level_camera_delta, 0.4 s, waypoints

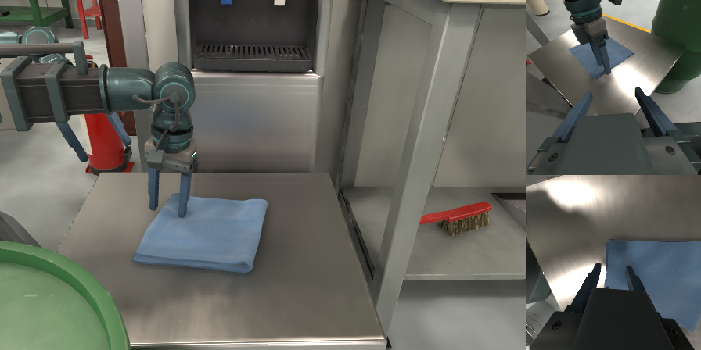R -165 459 633, -13 99 3, 97 14 -20, 45. L -294 377 710, 57 64 -51, -67 0 -74, 80. Camera 909, 2 52 85, 100 -3 0

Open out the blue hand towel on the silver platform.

R500501500500500501501 L501501500501499502500
